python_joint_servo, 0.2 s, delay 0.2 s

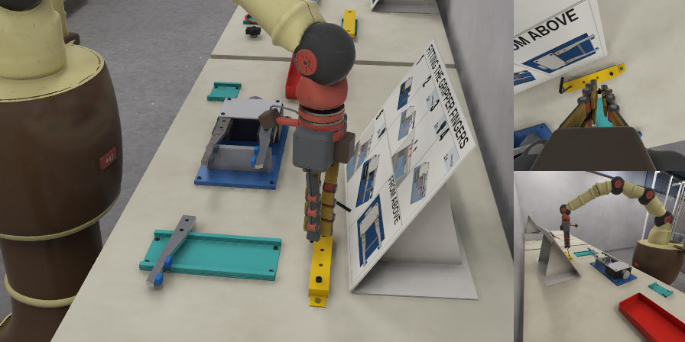R joints 20 47 18 55 0 59 -16, 751 -263 92, -1 0 -100, -6 -100 0, 8. Torso joints 254. Base. Camera 984 -1097 691, -32 80 -50, 93 36 -1
arm.servo_j([0.351, 0.826, 0.319, 0.964, -0.002, 1.031, -0.288])
arm.gripper.move(0.008)
torso.move(0.254)
base.move(0.000, 0.000, 0.000)

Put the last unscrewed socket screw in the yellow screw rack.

arm.servo_j([0.343, 0.888, 0.305, 0.912, 0.001, 1.031, -0.179])
arm.gripper.move(0.007)
